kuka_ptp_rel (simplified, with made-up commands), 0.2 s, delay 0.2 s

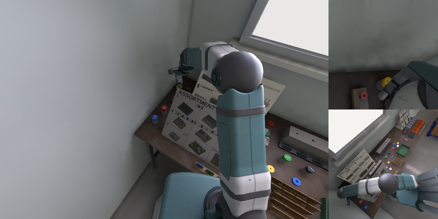R joints -21 39 86 36 0, 615 232 168, -28 -11 -95, 89 35 -30, 17, tips 15 25 124, 15 69 126, 6 43 75. Torso joints 648. Base. Camera 11 189 789, 56 12 -82, 21 -98 0

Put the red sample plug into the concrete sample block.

PTP_REL {A1 -0.06, A2 3.23, A3 -1.21, A4 -2.01, A5 0.06}
GRIP(16.5)
